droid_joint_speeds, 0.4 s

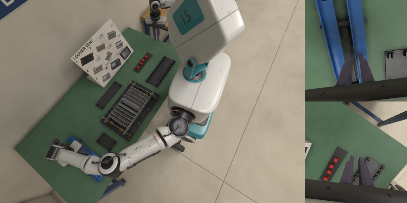R joints 129 64 -123 101 -74 90 106, 439 -370 155, 0 -1 -100, -96 -27 1, 13. L joints 97 58 -114 49 -75 79 -19, 515 573 26, 0 0 -100, -13 -99 0, 18. Torso joints 361. Base. Camera 53 379 929, 23 -32 -92, -90 -43 -7

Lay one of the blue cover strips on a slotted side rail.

[0.00, 0.00, 0.00, 0.00, 0.00, 0.00, 0.00, 0.90, 0.00, -0.01, 0.00, -0.02, 0.00, 0.00, -0.01, 1.00, 0.000, 0.000, 0.000, 0.000]
